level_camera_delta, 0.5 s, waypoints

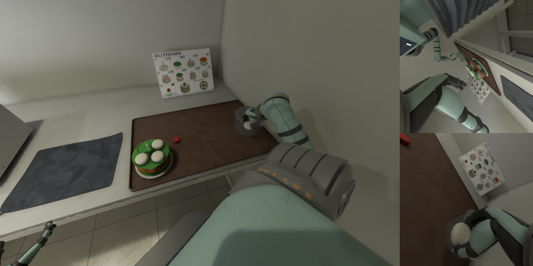R 236 435 461, 18 98 7, -36 0 93, 44, tips 13 9 104, 18 66 105, 3 66 105. L -421 409 37, -34 21 91, -94 0 -35, 81, tips 13 10 103, 18 -89 104, 3 -90 105. Base. Head -44 47. Camera 1550, 0 73 68, 100 0 0

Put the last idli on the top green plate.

R380460510499520501486t501513498i499492499m500495499 L500500500500500500500t500500500i500500500m500500500 B500500500 E502500
